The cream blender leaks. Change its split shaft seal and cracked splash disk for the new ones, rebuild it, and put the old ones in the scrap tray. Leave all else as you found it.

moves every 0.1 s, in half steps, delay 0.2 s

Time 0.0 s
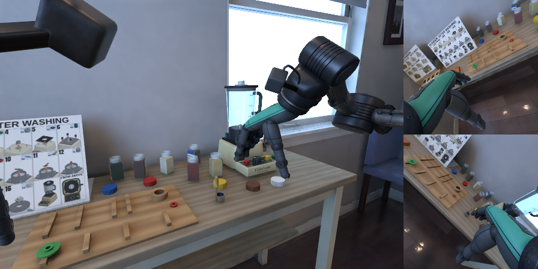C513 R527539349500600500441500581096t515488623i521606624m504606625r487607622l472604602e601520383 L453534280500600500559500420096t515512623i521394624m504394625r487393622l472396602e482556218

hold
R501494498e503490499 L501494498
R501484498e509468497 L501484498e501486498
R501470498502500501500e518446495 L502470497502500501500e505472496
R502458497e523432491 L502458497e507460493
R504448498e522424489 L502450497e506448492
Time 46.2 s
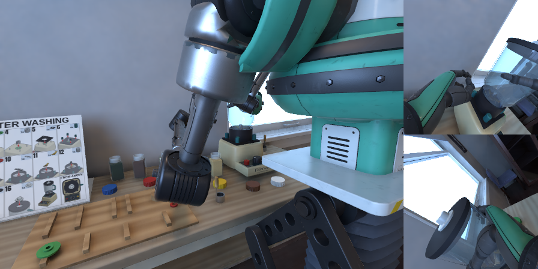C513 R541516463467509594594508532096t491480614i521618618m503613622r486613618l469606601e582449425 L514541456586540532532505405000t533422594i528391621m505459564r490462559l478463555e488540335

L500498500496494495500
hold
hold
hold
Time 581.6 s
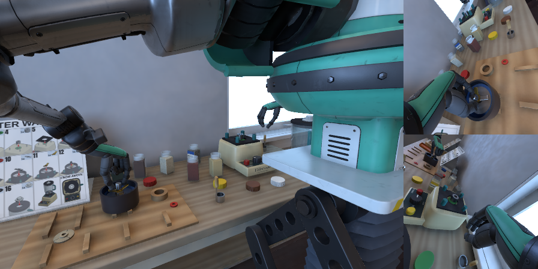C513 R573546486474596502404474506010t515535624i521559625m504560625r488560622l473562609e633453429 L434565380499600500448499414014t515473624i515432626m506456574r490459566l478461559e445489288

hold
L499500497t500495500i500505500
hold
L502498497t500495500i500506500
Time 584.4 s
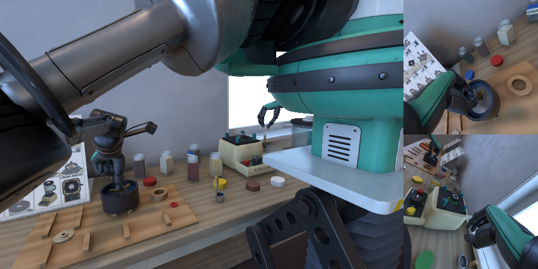C513 R573546486474596502404474506010t515535624i521559625m504560625r488560622l473562609e633453429 L434566380500600500559500419002t514466624i516442625m507455563r489457556l478458551e461508277

L500502500500462500500
L500502500500464500500
L500502500500464500500
L500502500499464502500
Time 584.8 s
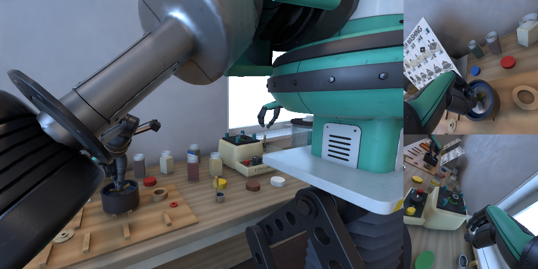C513 R573546486474596502404474506010t515535624i521559625m504560625r488560622l473562609e633453429 L434566380500600500578500437002t514466624i516443625m507455563r489457556l478458551e465515279

L500502500497464501500t505485496i502512496
L500502500498464499500
L500502500500464500500
L500502500500464500500
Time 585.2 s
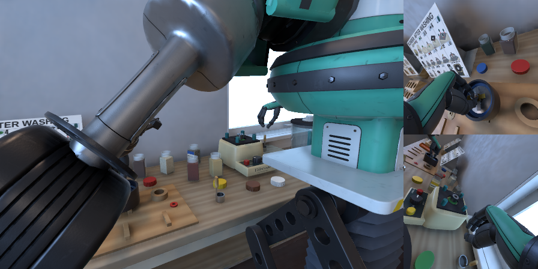C513 R573546486474596502404474506010t515535624i521559625m504560625r488560622l473562609e633453429 L434566380500600500591500459002t515466624i516442625m507455563r489457556l478458551e467521285

L500502500500466500500
L500502500498470499500
L500502500498478499500
L500502500500488500500
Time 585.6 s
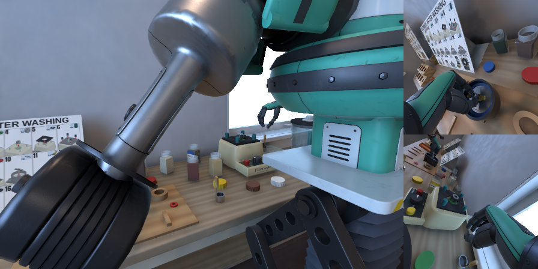C513 R573546486474596502404474506010t515535624i521559625m504560625r488560622l473562609e633453429 L435566380499600500598501481002t516465625i516442625m507455563r489457556l478458551e470526290

Lt502486495
hold
L500504500498500499500
hold
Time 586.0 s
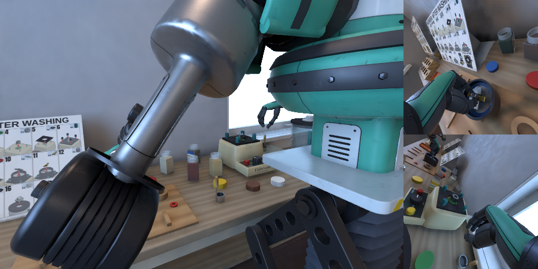C513 R573546486474596502404474506010t515535624i521559625m504560625r488560622l473562609e633453429 L435566380499600501599501487001t516465624i516442625m507455563r489457556l478458551e470528292

hold
L500500500500500500500t502489496i502511496
Lt501496499i501504499
Lt500501500i500499500
Lt500501500
Lt500501500i499498500
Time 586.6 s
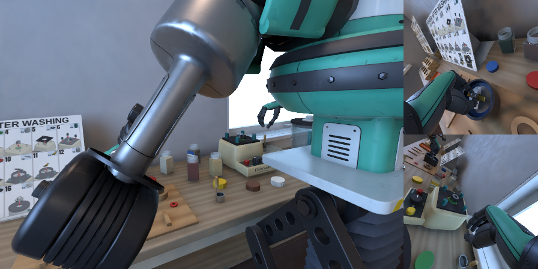C513 R573546486474596502404474506010t515535624i521559625m504560625r488560622l473562609e633453429 L435566380500600500599500487004t516467624i516441626m507455563r489457556l478458551e470528292

Lt500502500i499498500
Lt500505500i499495500m500500501r500500501l500500501
Lt500506500i500492500m500501505r500503503l501502503
Li500491500m500501504r500502506l501503504
Lm500501507r500501504l501503504
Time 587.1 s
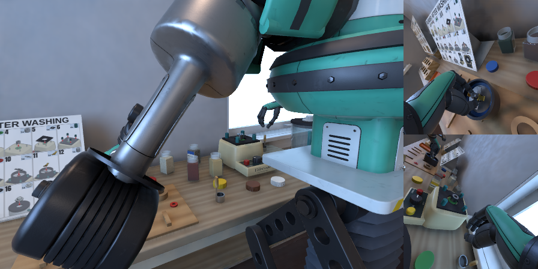C513 R573546486474596502404474506010t515535624i521559625m504560625r488560622l473562609e633453429 L435566380500600500599500487009t516470624i515438625m507455564r490457557l478458552e470528292

Li500499500m499500504l500500505
L500500500500506500500i500502500m499500506r500500502
L500500500500514500500m500500502
L500500500500526500500m500500502r500500502
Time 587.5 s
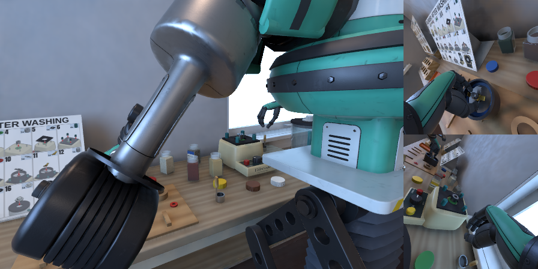C513 R573546486474596502404474506010t515535624i521559625m504560625r488560622l473562609e633453429 L435566380500600500599500487015t516473624i515431625m506457571r490459562l479461558e470528292

L501500498500536500500t499500500m500500502r500500502
L498498499500544500500r500500502
L498496499500546500500
L500496500500548500500r500500501
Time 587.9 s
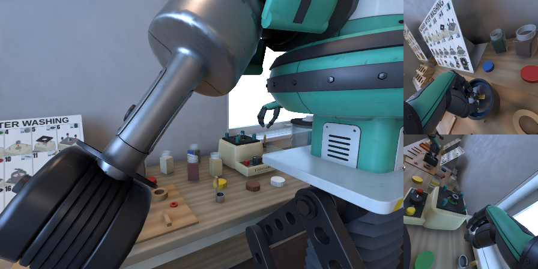C513 R573546486474596502404474506010t515535624i521559625m504560625r488560622l473562609e633453429 L435566380500600500595500467014t515474624i516432625m506457574r490459564l478460559e468523286

L502498501500548500500e479456466
L500498500500548500500
L498498499500548500500
L498498499501548498500
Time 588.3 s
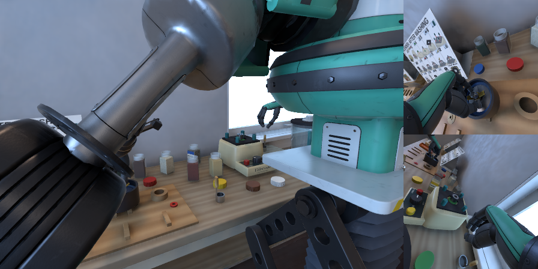C513 R573546486474596502404474506010t515535624i521559625m504560625r488560622l473562609e633453429 L435566380499600499578500438014t515474624i516432625m506457574r490460566l478460559e464514279

L498498499501548498500
L499498502500548500500
L499498502500548500500
L500500500500548500500
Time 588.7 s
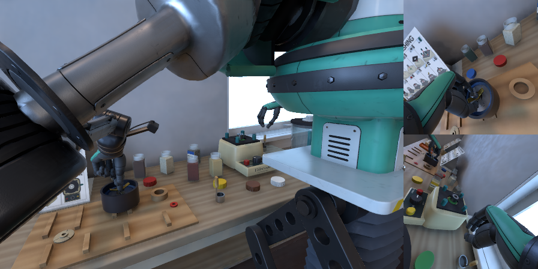C513 R573546486474596502404474506010t515535624i521559625m504560625r488560622l473562609e633453429 L434565380500600500553500415014t515474624i516432625m506457574r490460566l478460559e460506276

L501500498500548500500
L500500500500548500500
L500498500501548498500
L500498500501548498500
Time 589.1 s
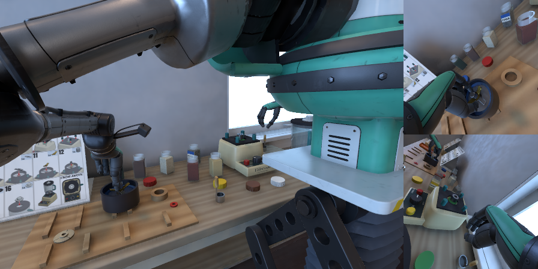C513 R573546486474596502404474506010t515535624i521559625m504560625r488560622l473562609e633453429 L434565380499600499522500402014t515474624i516432625m506457574r490460566l478460559e455496276

L500498500498548499500
L499498502498548499500
L500498500500548500500
L500498500500548500500e480488525
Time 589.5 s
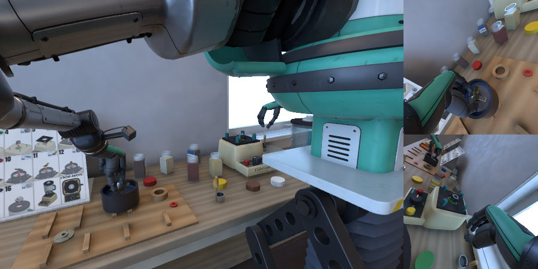C513 R573546486474596502404474506010t515535624i521559625m504560625r488560622l473562609e633453429 L434565380499600499488499401014t515474624i516432625m506457574r490460566l478460559e450492280

L501498498500546500500e480484530
L500500500500534500500e483486525
L500498500500522500500
L499502497498512499500
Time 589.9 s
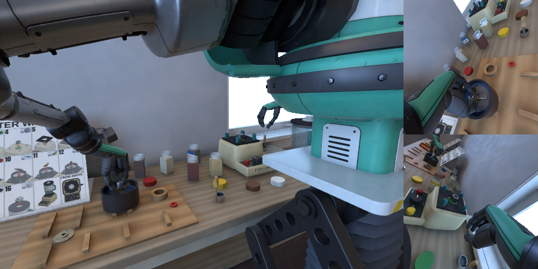C513 R573546486474596502404474506010t515535624i521559625m504560625r488560622l473562609e633452429 L434565380499600500457499410014t515474624i516432625m506457574r490460566l478460559e446489285

hold
hold
hold
L502500501t500495500i499505500
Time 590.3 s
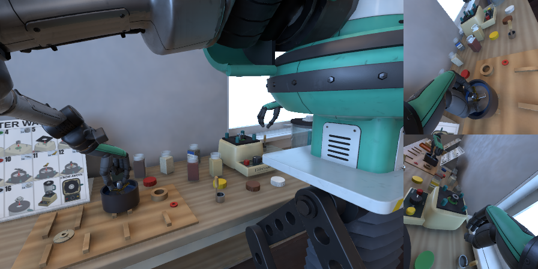C513 R573546486474596502404474506010t515535624i521559625m504560625r488560622l473562609e633453429 L434565380499600499451499413014t515474624i516432625m506457574r490460566l478460559e445489287

hold
L502498504t500495500i500505500
Lt500496500i500501500
L499500502500498500500t500496500i500499500
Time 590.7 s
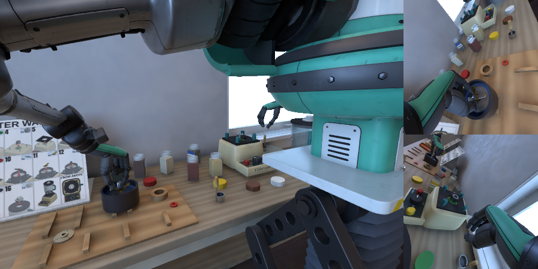C513 R573546486474596502404474506010t515535624i521559625m504560625r488560622l473562609e633453429 L434565380499600499451499413007t515469624i515436626m506457574r490460566l478460559e445488287

L498500499500494500500t500496500
L501500498500486500500t500498500
L501500498500476500500t501496498i501507498m500500499
L500502500500470500500t501491497i502512497m500500497r500500497l501500498
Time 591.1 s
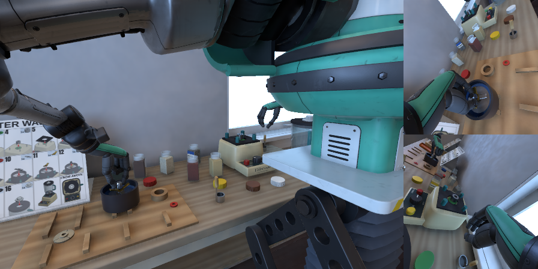C513 R573546486474596502404474506010t515535624i521559625m504560625r488560622l473562609e633453429 L434565380499600499453499412004t515465625i515435626m506457575r490460566l478460559e446489286

L500502500502466501500t501487495i502515495
L500500500502464501500m500500497r500500497l501500497
L501502498500464500500t502487496m500500497r500500497
L500502500500464500500i502512496m500500497l500500498
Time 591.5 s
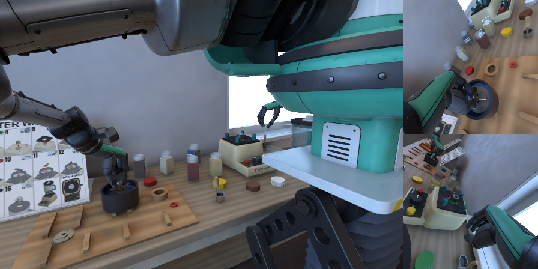C513 R573546486474596502404474506010t515535624i521559625m504560625r488560622l473562609e633453429 L434565380499600500473499404002t514464624i516439625m506457572r490460563l479460557e449491282

L500502500500464500500m500500497r500500497l500500498
L501502498500464500500
L501502498500464500500m500500497r500499497l500499498
L501502498500464500500
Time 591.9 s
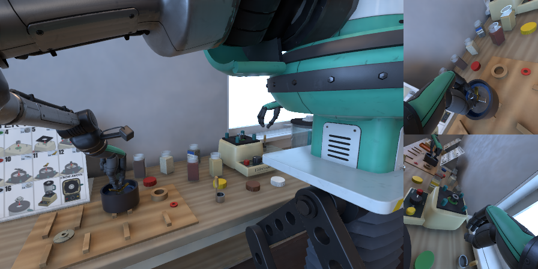C513 R573546486474596502404474506010t515535624i521559625m504560625r488560622l473562609e633453429 L434566380500600499498499400002t514464624i516439625m506456568r490460560l479460554e451492279

L499502497500464500500t503488496m500500497r500499498l500499498
L499502497500464500500
L500502500500464500500m500499498r500499499
L500502500500464500500
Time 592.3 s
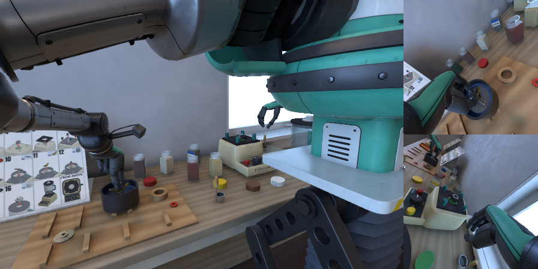C513 R573546486474596502404474506010t515535624i521559625m504560625r488560622l473562609e633453429 L435566380500600500523500403001t515464624i516439625m506456565r490459557l478459552e455496276

L500502500499464502500
L501502498499464502500m500499499r500499499l500499499
L499502497500464500500
L499502497500464500500
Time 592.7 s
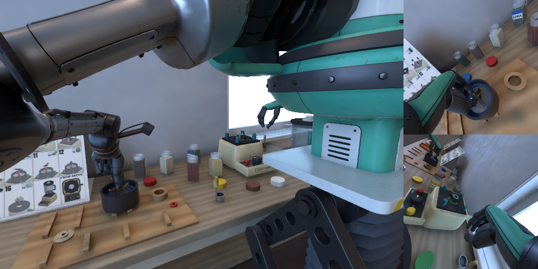C513 R573546486474596502404474506010t515535624i521559625m504560625r488560622l473562609e633453429 L435566380499600500547500412002t515464624i516439625m506455564r490458557l478459552e458503276

L500502500500464500500
L500502500500464500500
L501502498500466500500
L499502497500466500500
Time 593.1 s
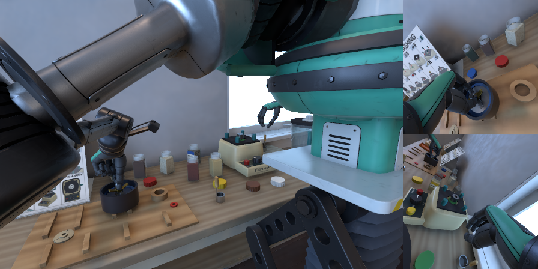C513 R573546486474596502404474506010t515535624i521559625m504560625r488560622l473562609e633453429 L435566380499600500568500426002t515464624i516439625m506454563r490457556l478458551e462510278

L498502499498464499500
L500502500498464499500
L500502500500464500500
L501502498500464500500
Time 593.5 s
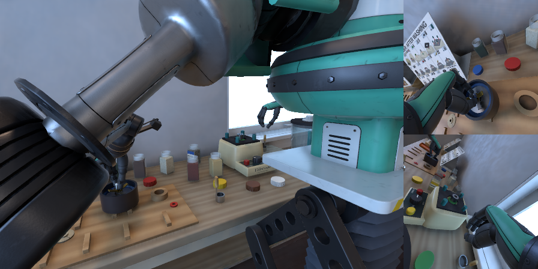C513 R573546486474596502404474506010t515535624i521559625m504560625r488560622l473562609e633453429 L434566380500600500584500445002t515464624i516439625m506454563r490457556l478458551e465517282

L501502498500464500500
L501502498497466501500
L498502499497466501500
L498502499500470500500
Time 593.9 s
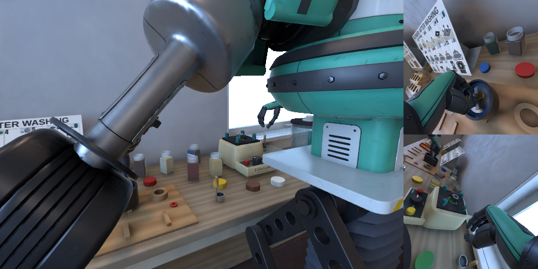C513 R573546486474596502404474506010t515535624i521559625m504560625r488560622l473562609e633453429 L435566380500600501595501468002t516464624i516439625m506454563r490457556l478458551e467523287

L500502500500478500500
L500502500500488500500
hold
hold
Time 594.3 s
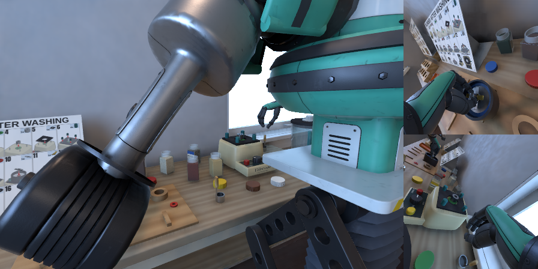C513 R573546486474596502404474506010t515535624i521559625m504560625r488560622l473562609e633453429 L434566380499600500599501486002t516464624i516439625m506454563r490457556l478458551e469526292

hold
L500500500500500500500t501493498i501507498
Lt500499500i500501500
Lt500501500i500499500
Lt500502500i500499500
Lt500502500i500498500
Lt500503500i500498500
Lt500503500i500497500
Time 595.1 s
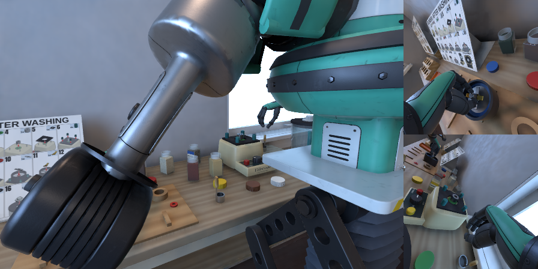C513 R573546486474596502404474506010t515535624i521559625m504560625r488560622l473562609e633453429 L434566380499600500599501487006t515467624i516436625m506454563r490457556l478458551e469527292

Lt500505500m500501504r500500503l500501503
Lt500505500m500502507r500501504
Lm500502507r500502507l501502506
L500500500500502500500m500500506l500501503
L500500500500510500500m500500504r500499503l500500503
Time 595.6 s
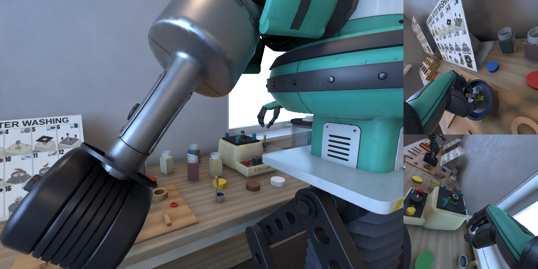C513 R573546486474596502404474506010t515535624i521559625m504560625r488560622l473562609e633453429 L434566380499600500599501487012t515472624i516433625m507456568r490458559l478459554e469527292

L501500498500520500500r500500502l500500502
L501500498498532499500m500500502r500500502
L502500501498540499500i499500500r500501502l501501502
L499498502500546500500
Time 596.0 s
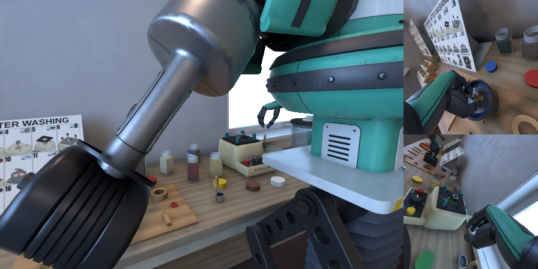C513 R573546486474596502404474506010t515535624i521559625m504560625r488560622l473562609e633453429 L435566380499600500598501478013t515473624i516433625m507457573r490459564l478460558e468524288

L500498500500548500500
L500498500500548500500
L500498500501548498500e481454468
L500498500501548498500
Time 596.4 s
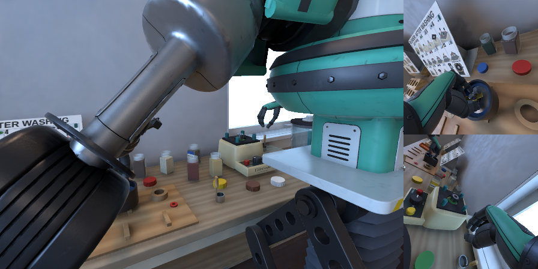C513 R573546486474596502404474506010t515535624i521559625m504560625r488560622l473562609e633453429 L435566380499600499586500448013t515473624i515433625m507457574r490460566l479461559e465517282

L500498500500548500500
L499498502500548500500
L499498502501548498500
L499498502501548498500
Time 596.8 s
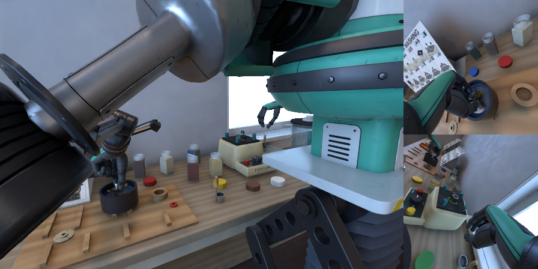C513 R573546486474596502404474506010t515535624i521559625m504560625r488560622l473562609e633453429 L435566380499600499563500423013t515473624i515433625m507457574r490460566l479461559e461508277

L500498500500548500500
L500498500500548500500
L500500500500548500500
L500500500500548500500
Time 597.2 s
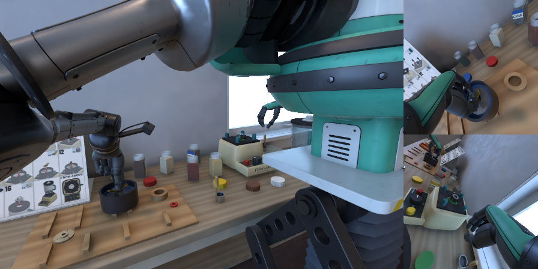C513 R573546486474596502404474506010t515535624i521559625m504560625r488560622l473562609e633453429 L435565380499600499534500406013t515473624i515433625m507457574r490460566l479461559e456498276

L500498500500548500500
L500498500501548498500
L500498500501548498500
L500498500498548499500
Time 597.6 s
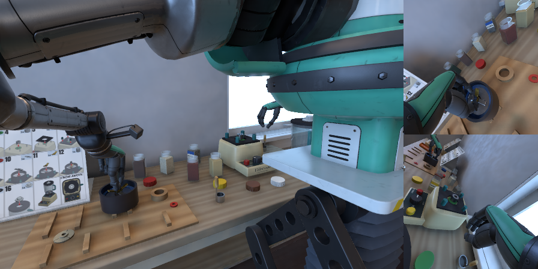C513 R573546486474596502404474506010t515535624i521559625m504560625r488560622l473562609e633453429 L434565381499600500501500400013t515473624i515433625m507457574r490460566l479461559e451492279

L500498500498548499500e478484529
L500498500500546500500e477482530
L499500502500540500500e481484528
L500500500500530500500e486488524
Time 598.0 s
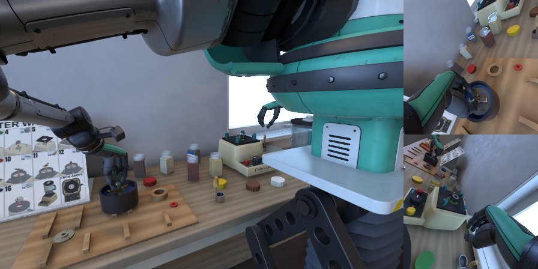C513 R573546486474596502404474506010t515535624i521559625m504560625r488560622l473562609e633453429 L434565380499600499468499405013t515473624i515433625m507457574r490460566l479461559e447489284

L500498500500518500500e491490516
L501500498
hold
hold
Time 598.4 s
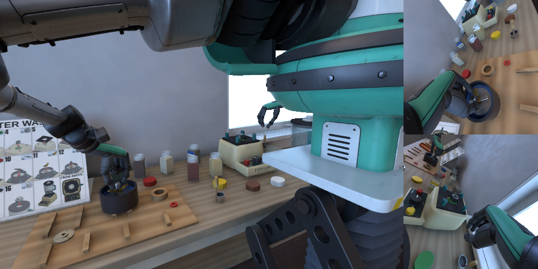C513 R573546486474596502404474506010t515535624i521559625m504560625r488560622l473562609e633452429 L434565381499600500451499413013t515473624i515433625m507457574r490460566l479461559e445487288

Lt500496500i501504500
L499500497
Li501505500
Lt500502500i500505500
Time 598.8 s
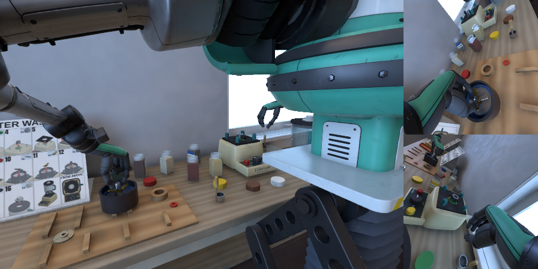C513 R573546486474596502404474506010t515535624i521559625m504560625r488560622l473562609e633452429 L434565381499600499451499413010t515471624i515435625m507457574r490460566l479461559e445487288

L500500500500498500500i500504500
L500500500500494500500i500505500
L500500500500486500500i500505500
L498500499500476500500i501505500
